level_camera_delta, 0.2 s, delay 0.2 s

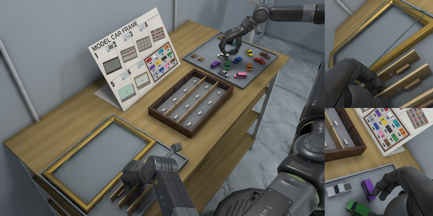R 309 775 1143, 0 100 0, -99 0 10, 27, tips 15 26 125, 24 68 125, 6 68 125, -10 40 66, -22 39 59. L -87 839 488, 0 100 0, 79 0 -61, 0, tips 15 -40 124, 23 -54 126, 7 -54 125, -10 -40 63, -21 -39 57. Base. Camera 868, -1 71 71, 100 1 0

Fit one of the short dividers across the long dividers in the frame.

R500500500500500500499t500500500i500500501m500500500r500500499l500500499 L499480500t501494498i499505498m499503499r500500495l500499497 B500500500
